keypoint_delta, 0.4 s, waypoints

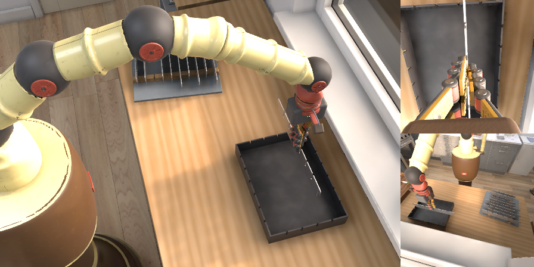R 243 1133 779, 0 100 0, 97 0 25, 1. Base. Camera 1284, -2 81 58, 100 3 0

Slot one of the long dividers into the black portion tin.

R546531453506500502497499500 B500500500
